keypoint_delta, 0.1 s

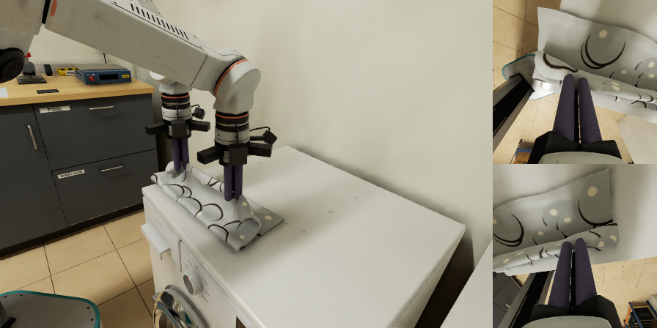R -11 322 504, 4 100 3, 97 -3 -24, 9. L -149 325 634, 3 100 2, 97 -2 -25, 9. Camera 406, 3 44 90, 100 -6 0

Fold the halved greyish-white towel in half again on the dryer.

R507511505508501500500500503 L507510507496500502505500499
